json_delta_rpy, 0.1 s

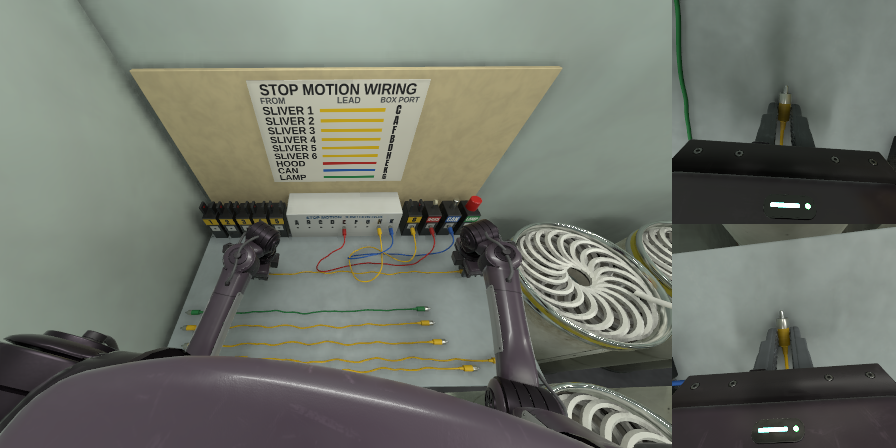R 522 -338 15, 4 -25 -97, -98 -18 0, 15. L 400 301 14, -5 25 -97, 98 19 0, 15. Base. Head 10 52. Camera 128 13 680, 61 11 -79, 17 -98 0

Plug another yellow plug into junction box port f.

{"right": {"grip": 0.00}, "left": {"grip": 0.00}}
